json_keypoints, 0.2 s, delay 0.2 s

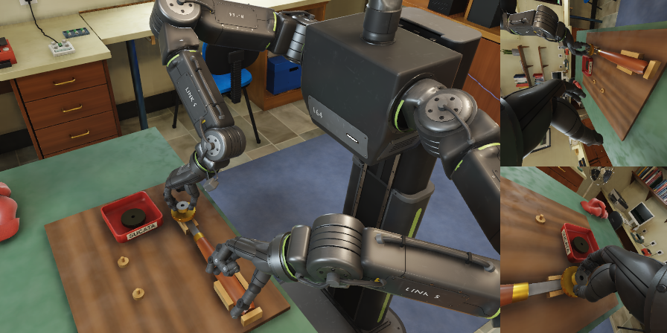R 452 -100 58, -1 1 -100, 74 -67 -2, 20, tips 11 24 104, 20 57 105, 5 56 105, -8 35 48, -18 35 43. L 513 220 182, 68 -6 -73, 10 100 0, 70, tips 13 2 105, 20 -80 105, 5 -80 105, -8 -34 56, -18 -33 50. Base. Camera 684 566 723, -41 -67 -62, -86 51 1
{"right": {"points": [452.9, -102.2, 177.8, 437.1, -87.0, 58.1, 466.8, -113.8, 57.5], "thumb": [11.2, 23.6, 103.6], "index": [20.3, 56.7, 104.9], "middle": [5.2, 55.6, 105.0], "ring": [-8.4, 34.9, 47.5], "little": [-18.1, 35.1, 42.8]}, "left": {"points": [431.6, 227.7, 270.1, 517.3, 264.8, 182.4, 508.7, 175.3, 182.3], "thumb": [12.9, 2.2, 104.6], "index": [20.1, -80.1, 105.4], "middle": [5.3, -80.4, 105.2], "ring": [-8.0, -34.1, 55.7], "little": [-17.6, -32.7, 50.4]}, "base": [0.0, 0.0, 0.000]}

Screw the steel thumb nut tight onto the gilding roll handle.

{"right": {"points": [453.9, -100.0, 179.8, 454.5, -87.5, 59.8, 452.5, -112.6, 59.8], "thumb": [13.9, 34.7, 100.4], "index": [19.3, 50.7, 103.4], "middle": [4.7, 50.9, 102.9], "ring": [-8.5, 35.0, 47.5], "little": [-17.7, 34.7, 43.0]}, "left": {"points": [431.9, 227.7, 269.9, 517.7, 264.7, 182.1, 509.0, 175.2, 182.0], "thumb": [12.9, 1.7, 104.6], "index": [20.0, -80.3, 105.3], "middle": [5.3, -80.6, 105.2], "ring": [-8.0, -34.1, 55.8], "little": [-17.4, -32.7, 50.5]}, "base": [0.1, 0.0, 0.000]}
